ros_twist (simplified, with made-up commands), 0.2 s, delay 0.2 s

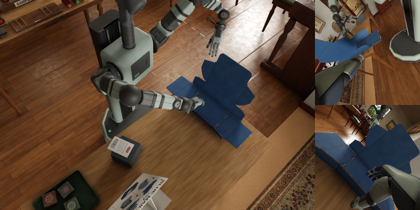R 460 58 861, 1 11 -99, 14 98 11, 70, tips 13 -2 105, 17 80 105, 3 81 105, -11 81 102. L 297 486 904, -6 12 -99, -42 90 14, 25, tips 46 -87 63, 23 -120 82, 4 -129 86, -15 -122 82. Base. Camera 770 -635 2017, -34 42 -84, 76 65 1

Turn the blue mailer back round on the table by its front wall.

right_twist: {linear: {x: 0.012, y: 0.014, z: -0.054}, angular: {x: 0.19, y: -0.04, z: 0.05}}
right_gripper: {position: 0.054}
right_thumb: {thumb_x: 0.000, thumb_y: 0.025, thumb_z: 0.002}
right_index: {index_x: 0.000, index_y: -0.014, index_z: 0.003}
right_middle: {middle_x: 0.000, middle_y: -0.016, middle_z: 0.000}
right_ring: {ring_x: 0.000, ring_y: -0.006, ring_z: 0.000}
left_twist: {linear: {x: 0.000, y: 0.000, z: 0.000}, angular: {x: 0.00, y: 0.00, z: 0.00}}
left_gripper: {position: 0.025}
left_thumb: {thumb_x: 0.000, thumb_y: 0.000, thumb_z: 0.000}
left_index: {index_x: 0.000, index_y: 0.000, index_z: 0.000}
left_middle: {middle_x: 0.000, middle_y: 0.000, middle_z: 0.000}
left_ring: {ring_x: 0.000, ring_y: 0.000, ring_z: 0.000}
cmd_vel: {linear: {x: 0.000, y: 0.000}, angular: {z: 0.00}}
